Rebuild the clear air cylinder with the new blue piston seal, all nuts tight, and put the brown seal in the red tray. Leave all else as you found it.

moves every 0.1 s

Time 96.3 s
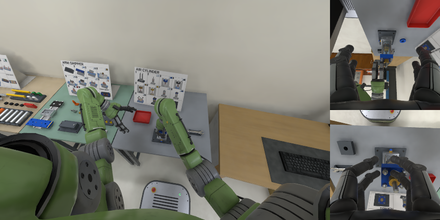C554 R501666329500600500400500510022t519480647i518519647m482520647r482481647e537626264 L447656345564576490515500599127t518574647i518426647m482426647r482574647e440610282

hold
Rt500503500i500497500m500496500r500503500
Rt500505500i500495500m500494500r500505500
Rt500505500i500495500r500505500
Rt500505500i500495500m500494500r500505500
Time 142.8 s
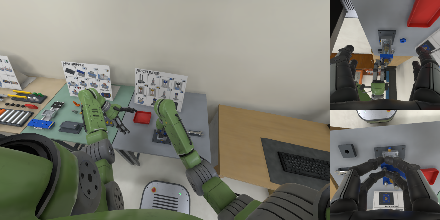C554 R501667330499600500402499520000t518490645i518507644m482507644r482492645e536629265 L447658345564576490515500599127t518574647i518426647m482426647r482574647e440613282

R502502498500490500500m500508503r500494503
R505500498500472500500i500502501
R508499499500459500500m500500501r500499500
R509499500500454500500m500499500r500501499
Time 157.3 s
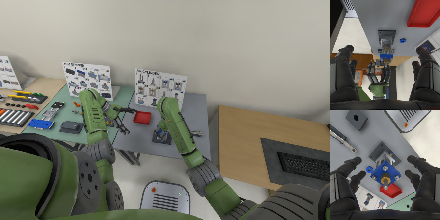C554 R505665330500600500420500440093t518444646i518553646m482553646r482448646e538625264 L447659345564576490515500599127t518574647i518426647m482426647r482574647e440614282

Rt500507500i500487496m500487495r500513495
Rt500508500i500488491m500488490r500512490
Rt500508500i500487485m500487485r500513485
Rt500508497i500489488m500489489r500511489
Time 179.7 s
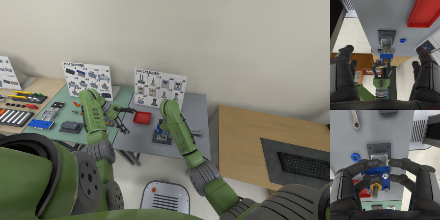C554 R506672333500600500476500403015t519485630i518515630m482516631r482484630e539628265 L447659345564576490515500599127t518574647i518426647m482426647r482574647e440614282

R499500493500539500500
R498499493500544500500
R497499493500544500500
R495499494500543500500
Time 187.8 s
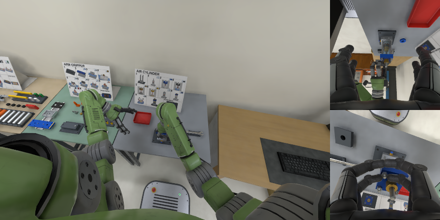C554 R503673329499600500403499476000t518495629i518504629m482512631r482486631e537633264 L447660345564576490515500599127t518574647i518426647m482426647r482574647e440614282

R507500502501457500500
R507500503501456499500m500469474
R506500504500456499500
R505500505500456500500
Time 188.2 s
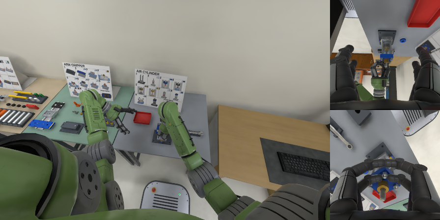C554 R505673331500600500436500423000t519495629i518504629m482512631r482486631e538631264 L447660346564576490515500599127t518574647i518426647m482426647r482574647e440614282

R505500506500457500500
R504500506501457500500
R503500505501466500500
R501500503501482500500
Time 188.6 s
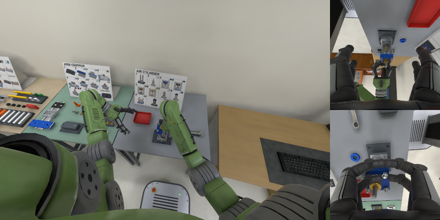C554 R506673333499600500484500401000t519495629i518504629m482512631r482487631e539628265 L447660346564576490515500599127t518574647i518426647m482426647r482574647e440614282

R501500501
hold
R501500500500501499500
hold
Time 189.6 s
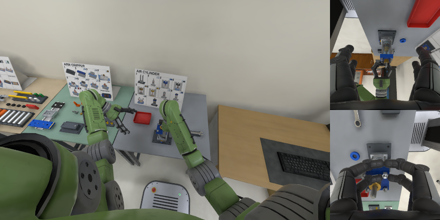C554 R506673333500600500486500401002t519490629i518508628m482513630r482487630e538628265 L447660346564576490515500599127t518574647i518426647m482426647r482574647e440614282

hold
Rm500503500
Rm500501500
R500499497500510500500i500501500
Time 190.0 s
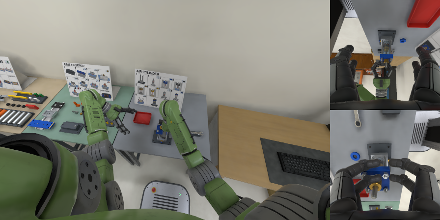C554 R506673333500600500485500401014t518484631i518515630m482516631r482485631e538628265 L447660345564576490515500599127t518574647i518426647m482426647r482574647e440614282

R499499495500526500500m500499500
R498499493500539500500
R498499493500543500500
R497500493500544500500
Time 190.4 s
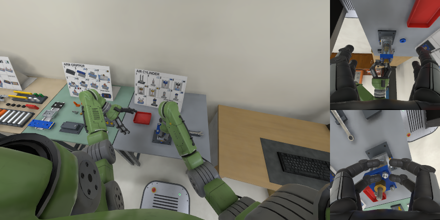C554 R505673331500600500442500419015t518484631i518516631m482516631r482484631e538630264 L447660345564576490515500599127t518574647i518426647m482426647r482574647e440614282

R496500494500544500500
R495499495500544501500
R495499496500544501500
R494500497500543500500
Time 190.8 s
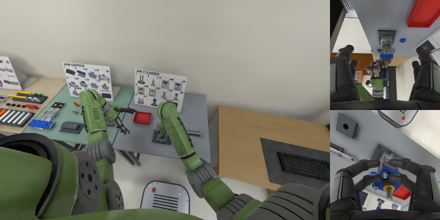C554 R503673329499600500405500469015t518484631i518516631m482515630r482484631e538632263 L447660345564576490515500599127t518574647i518426647m482426647r482574647e440614282

R494500498500543500500
R496499499500534500500
R498499499500518501500
hold
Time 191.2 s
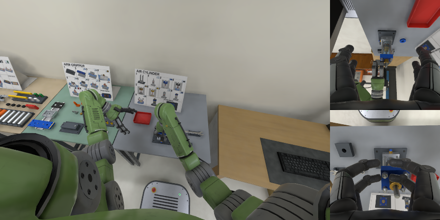C554 R501673329500600500401500514015t518484631i518516631m482515630r482484631e537634264 L447660345564576490515500599127t518574647i518426647m482426647r482574647e440614282

hold
hold
Rt500505500i500495500m500495500r500505500
hold
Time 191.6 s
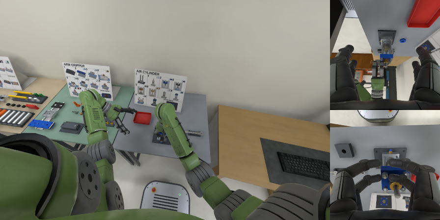C554 R501673329499600500401499515011t518487631i518514631m482514631r482486631e537634264 L447660345564576490515500599127t518574647i518426647m482426647r482574647e440614282

Ri500495500m500495500r500505500
Rt500504500i500495500m500495500r500501500
Ri500495500m500499500r500500499
Rt500504500i500495500m500500499r500500499
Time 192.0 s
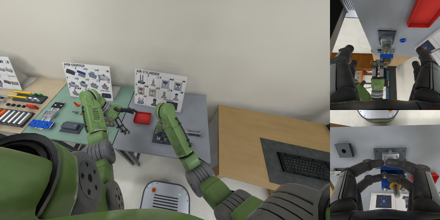C554 R501673329499600500401499515000t518491631i518508631m482511631r482487631e537634264 L447660345564576490515500599127t518574647i518426647m482426647r482574647e440614282

Rt500504500i500496500
Rt500504500i500497500
Rt500502497i500495496m500494497r500506497
Rt500501497
Rt500502497i500493496m500492497r500507497
Rt500503498
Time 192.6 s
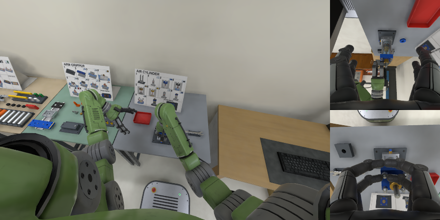C554 R501673329499600500401499515000t518493630i518505630m482511630r482487630e537634264 L447660345564576490515500599127t518574647i518426647m482426647r482574647e440614282

R503500499500491500500t500504498i500493497m500491496r500508496
R505500499500474500500t500505498i500493496m500490496r500509496
R507500500500461500500i500492495m500490495r500510495
R508500501500456500500t500506497i500491495m500489495r500511495
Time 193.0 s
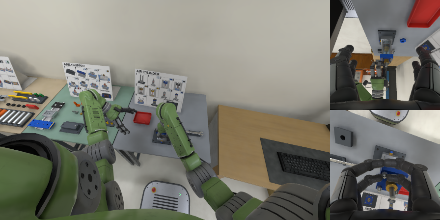C554 R503673330499600500403499476000t518493630i518505630m482511631r482487631e537633264 L447660346564576490515500599127t518574647i518426647m482426647r482574647e440614282

R508500502500456499500i500490494m500488493r500512494
R507500503500456499500t500506496m500487493r500513494
R507500504500456500500t500507495i500489493m500486492r500513492
R506500505500456500500i500488492r500514492
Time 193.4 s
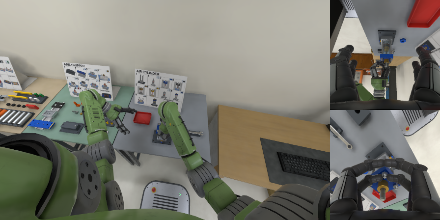C554 R505673331499600499436499423000t518493630i518505630m482511631r482487631e538631264 L447660346564576490515500599127t518574647i518426647m482426647r482574647e440614282

R505500506501456500500t500508495m500485491r500515491
R504500506501456500500i500487491m500484490r500516491
R502500505501466500500t500509494i500486491m500483490r500516490
R501500503500483499500i500486490m500482489r500517489
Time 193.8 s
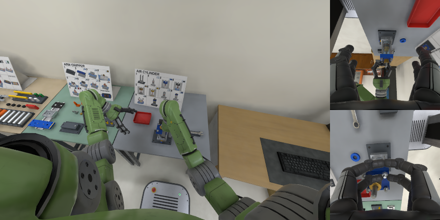C554 R506673333499600500481500402000t518494630i518504630m482511631r482488631e538629265 L447660346564576490515500599127t518574647i518426647m482426647r482574647e440614282

Rt501510494i500485490r500518489
R501500500501500500500t501510493i500484489m500481488
Rm500480487r500519488
Rt500511492i500483488m500479486r500520487
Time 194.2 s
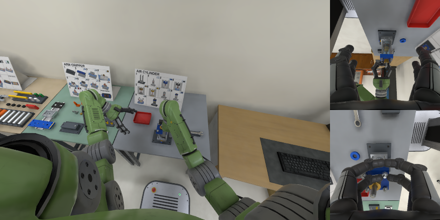C554 R506673333500600500486500401000t519494630i518504630m482511631r482488631e538628265 L447660346564576490515500599127t518574647i518426647m482426647r482574647e440614282

Ri500482487
Rt500509493i500485489m500481487r500519488
Rt500502497i500495495m500490493r500511493
Rt500494500i500507500m500500498r500501498
Rt500491502i500511502m500504500r500497500
Rt500492502i500510502m500505500r500496500
hold
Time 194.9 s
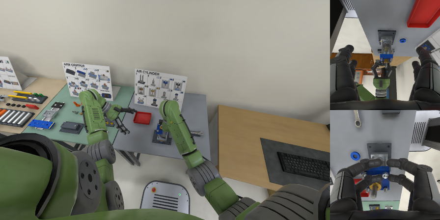C554 R506673333500600500485500401008t519487630i518511630m482513630r482487630e538628265 L447660345564576490515500599127t518574647i518426647m482426647r482574647e440614282

R500499499500500500500m500502500
hold
R500499497500509500500i500501500
R500499495500526500500
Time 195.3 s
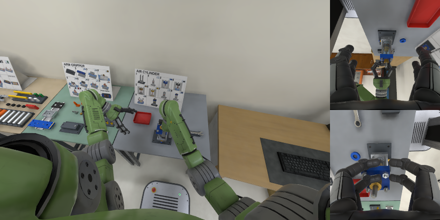C554 R506673333500600500484500401015t519484631i518515631m482516630r482484631e538629265 L447660345564576490515500599127t518574647i518426647m482426647r482574647e440614282

R499499493500539500500
R498500493500544500500
R497500493500544500500
R496500494500543500500
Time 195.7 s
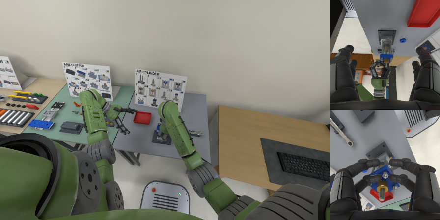C554 R505673331500600500435500424015t519484631i518516631m482516630r482484631e538631264 L447660345564576490515500599127t518574647i518426647m482426647r482574647e440614282

R495499495499543501500
R495500497499544501500
R494500497500544500500
R494499498500543500500
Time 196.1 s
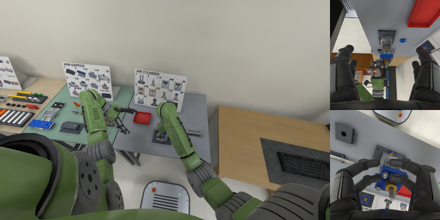C554 R502673330500600500401500484015t519484631i518516631m482516630r482484631e537633264 L447660345564576490515500599127t518574647i518426647m482426647r482574647e440614282

R496499498500534500500
R499499499500518500500
hold
hold
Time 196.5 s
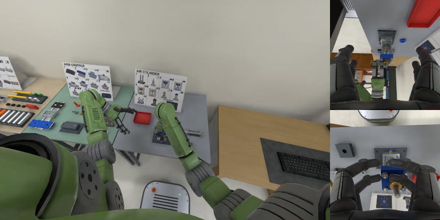C554 R501673329500600500401500515015t519484631i518516631m482516630r482484631e536634265 L447660345564576490515500599127t518574647i518426647m482426647r482574647e440614282

hold
Rt499505500i500495500m500495500r500505500
hold
Rt500505500i500495500m500495500r500505500
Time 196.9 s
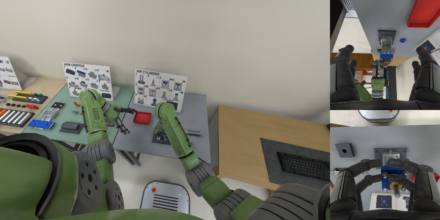C554 R501673329500600500401500515009t518488631i518513631m482513631r482487631e536634265 L447660345564576490515500599127t518574647i518426647m482426647r482574647e440614282

Rt500504500i500495500m500495500r500501500
Rt500503500i500495500m500500499
Rt500504500i500495500
Rt500504499i500495499m500500499r500500499
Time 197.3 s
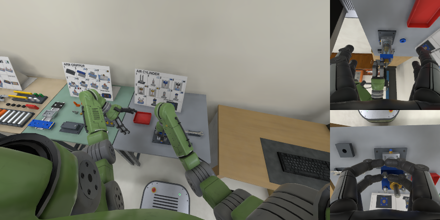C554 R501673329500600500401500515000t518493631i518507631m482513630r482487631e536634265 L447660345564576490515500599127t518574647i518426647m482426647r482574647e440614282

Rt500499499i500499499r500501499
Rt500504496i500492494m500491495r500509495
Rt500511491i500482486m500480488r500520488
Rt500518486i500474478m500471478r500529478
Rt500518485i500473476m500469475r500531475
R502499499500491501500
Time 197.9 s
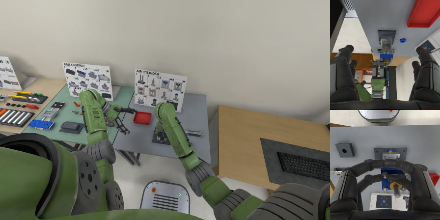C554 R501673329500600500401500515000t518494629i518504629m482512631r482487631e536634265 L447660345564576490515500599127t518574647i518426647m482426647r482574647e440614282

R505499499500474500500t500517486r500531474
R507499499500461500500
R507500500501457500500i500474477
R507500501501456500500
